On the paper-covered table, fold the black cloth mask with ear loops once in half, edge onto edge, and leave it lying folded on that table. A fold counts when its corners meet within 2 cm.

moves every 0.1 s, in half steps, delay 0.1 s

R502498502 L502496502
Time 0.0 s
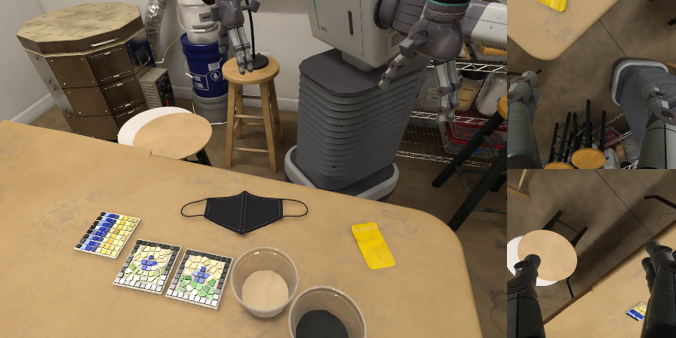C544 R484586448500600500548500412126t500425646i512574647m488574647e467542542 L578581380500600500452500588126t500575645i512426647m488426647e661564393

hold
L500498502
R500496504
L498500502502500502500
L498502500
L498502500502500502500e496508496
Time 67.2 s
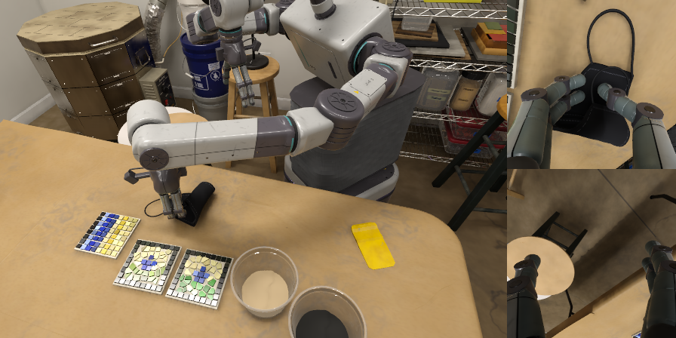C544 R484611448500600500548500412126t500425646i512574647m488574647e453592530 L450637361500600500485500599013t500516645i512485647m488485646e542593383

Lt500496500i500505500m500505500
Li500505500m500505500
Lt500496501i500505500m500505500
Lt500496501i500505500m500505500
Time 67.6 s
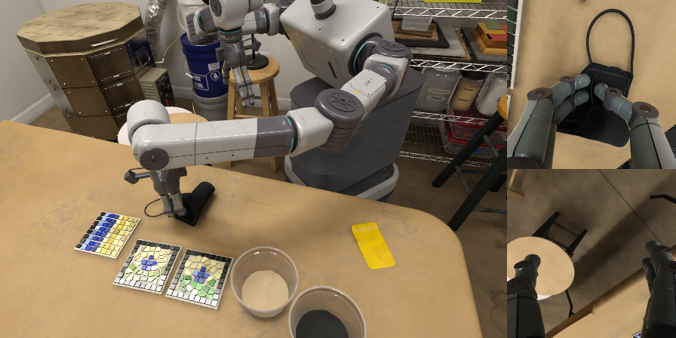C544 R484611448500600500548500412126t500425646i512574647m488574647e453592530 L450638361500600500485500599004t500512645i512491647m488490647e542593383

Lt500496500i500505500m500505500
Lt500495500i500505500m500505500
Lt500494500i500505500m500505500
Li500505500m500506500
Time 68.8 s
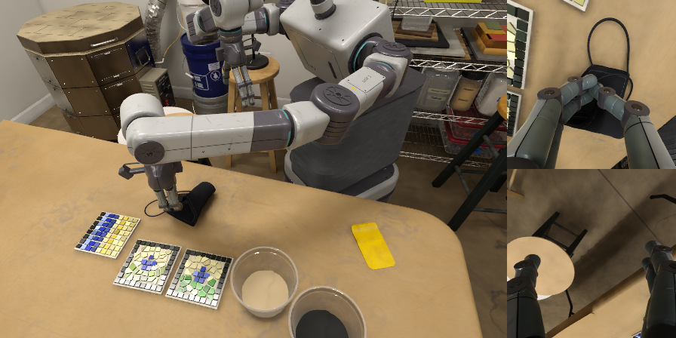C544 R484611448500600500548500412126t500425646i512574647m488574647e453592530 L448633360500600500489500599000t500506647i512498647m488496648e539590385

L470466495499522510500
L466478498499524512500
L472488501499522510500
L486492502
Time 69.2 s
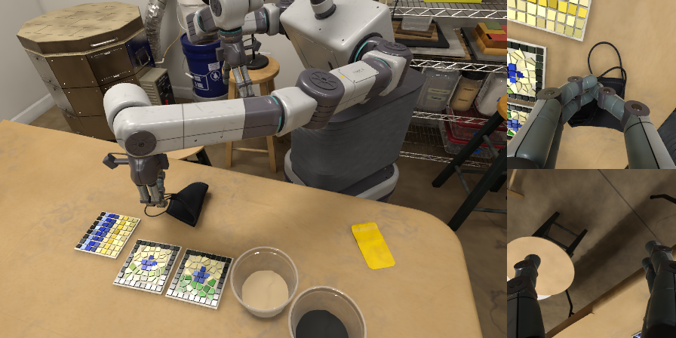C544 R484611448500600500548500412126t500425646i512574647m488574647e453592530 L441627358493600501507500600000t500506647i512498647m488496648e531585395

L500496504
hold
hold
hold
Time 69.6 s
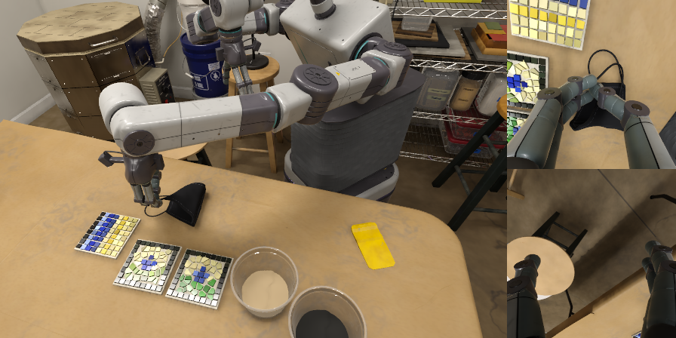C544 R484611448500600500548500412126t500425646i512574647m488574647e453592530 L440627358493600500509500600000t500506647i512498647m488496648e530585396

hold
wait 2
L493504505499500512500
L481512506497500522500
L475524505497500526500
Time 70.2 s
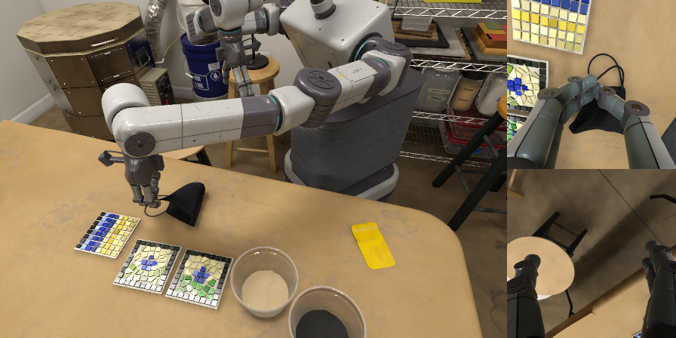C544 R484611448500600500548500412126t500425646i512574647m488574647e453592530 L437628358485599499508502600000t500506646i512498647m488496648e534587391

L473528507497500524500
L477530507500500518500
L485524506501500512500
L493516505
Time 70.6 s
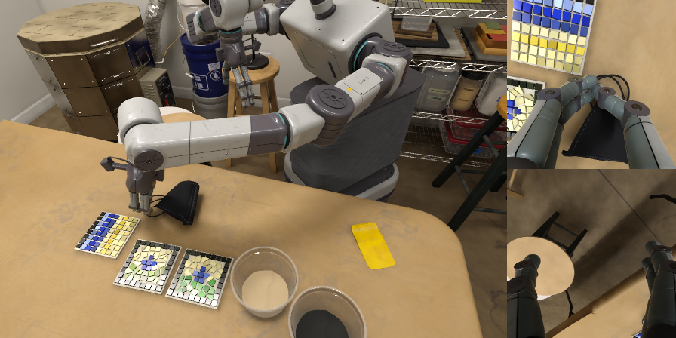C544 R484611448500600500548500412126t500425646i512574647m488574647e453592530 L432634359473596499508504600000t500506646i512499647m488496648e537592387

L498510504
hold
hold
L504496502
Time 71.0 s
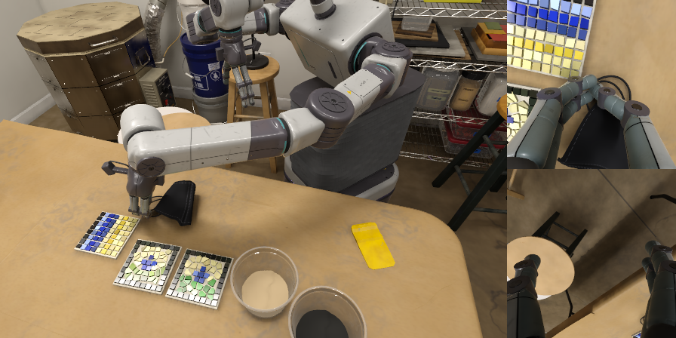C544 R484611448500600500548500412126t500425646i512574647m488574647e453592530 L431637359472596498508504600000t500506646i512499647m488496648e538594386

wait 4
L502496502
hold
hold
hold
L503496508t500497498i500501499m500503498
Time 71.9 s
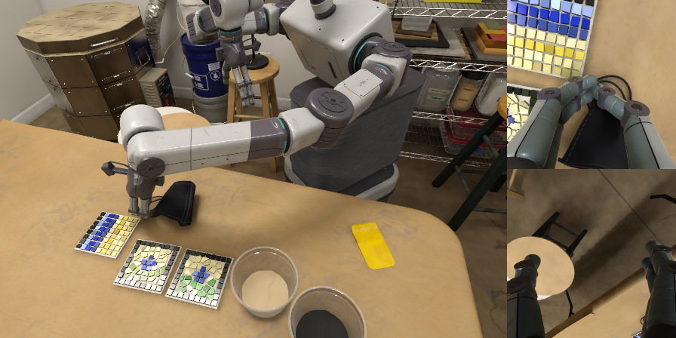C544 R484611448500600500548500412126t500425646i512574647m488574647e453592530 L431637358472596499508504600000t500506646i512499647m488496648e537594387

L503496510t500505499i500493500m500495499
L503496512t500513499i500484500m500486499
L503496510t500516500i500482500m500483500
L505496511t500513500i500485500m500485500
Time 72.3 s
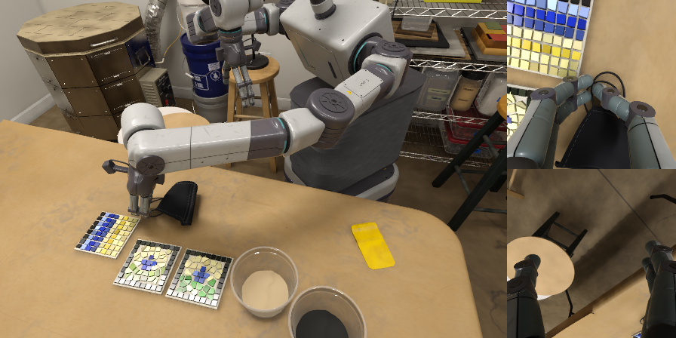C544 R484611448500600500548500412126t500425646i512574647m488574647e453592530 L431637360472596498508504600005t500513646i512490647m488490647e538594386

L505496511i500492500m500492500
Lm500497500
hold
hold
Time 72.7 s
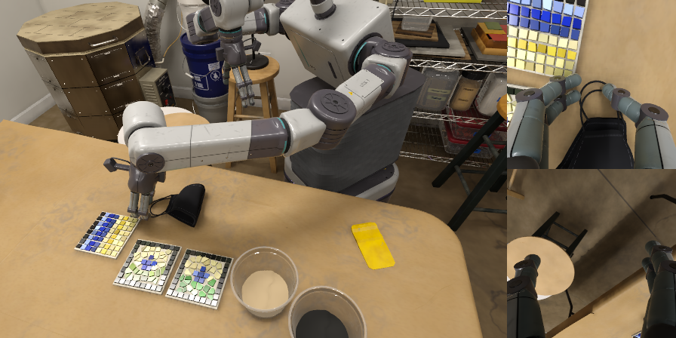C544 R484611448500600500548500412126t500425646i512574647m488574647e453592530 L431637361472596498508504600026t500522646i512479647m488479647e539595386

hold
L502486504
L502474504
L504458504500500498500
L507446505
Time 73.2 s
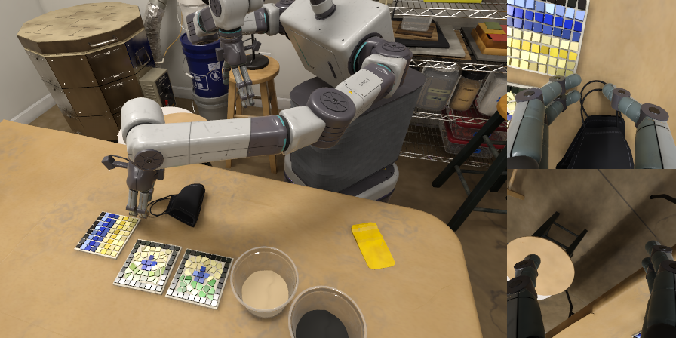C544 R484611448500600500548500412126t500425646i512574647m488574647e453592530 L431633361472596499508504600026t500522646i512479647m488479647e538592386

L513430508498500496500
L523422509499498494500
L537418512499498492500
L549428516499500492500
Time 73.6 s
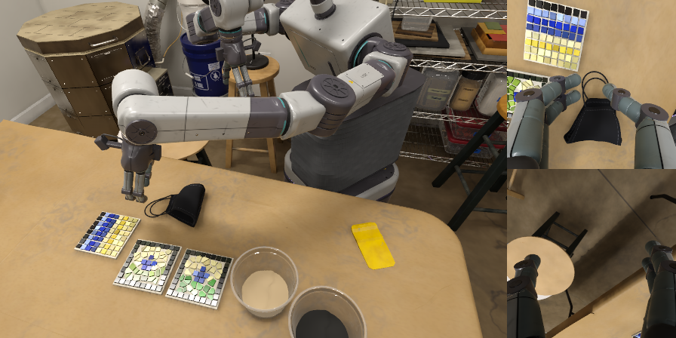C544 R484611448500600500548500412126t500425646i512574647m488574647e453592530 L435618362476597498507504600026t500522646i512479647m488479647e538585387

L549448516499500494500
L541468513500500496500
L523482509500500496500
L509492507
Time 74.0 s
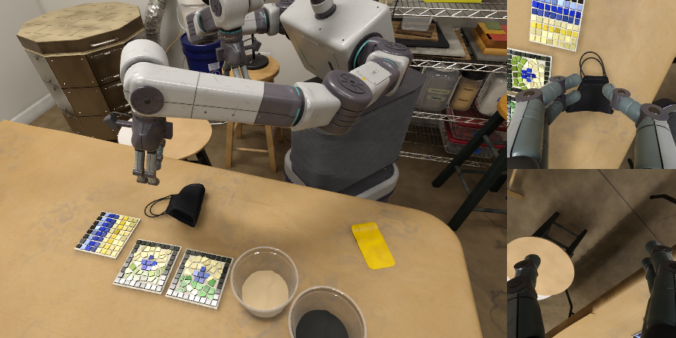C544 R484611448500600500548500412126t500425646i512574647m488574647e453592530 L443611364479598498507504600026t500522646i512479647m488479647e543583384

hold
hold
hold
L502496502
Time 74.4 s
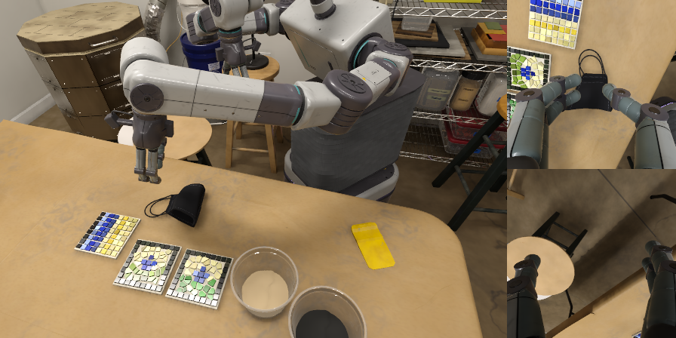C544 R484611448500600500548500412126t500425646i512574647m488574647e453592530 L443611365480598498508504600026t500522646i512479647m488479647e543583384

hold
hold
hold
hold
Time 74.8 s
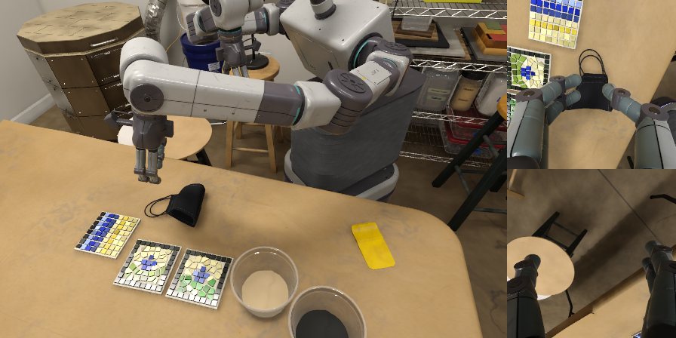C544 R484611448500600500548500412126t500425646i512574647m488574647e453592530 L443611364480598498508504600026t500522646i512479647m488479647e543583384

hold
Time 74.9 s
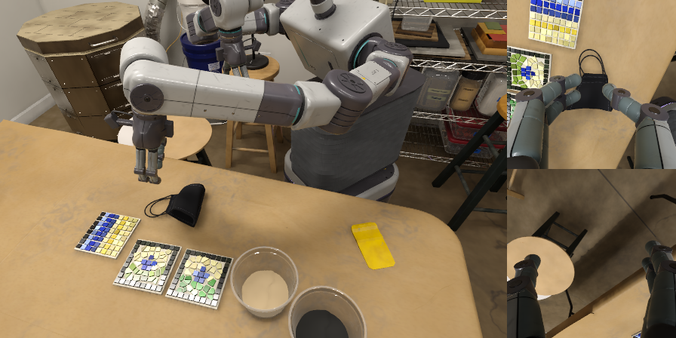C544 R484611448500600500548500412126t500425646i512574647m488574647e453592530 L443611364480598498508504600026t500522646i512479647m488479647e543583384

hold
hold
hold
hold
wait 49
done
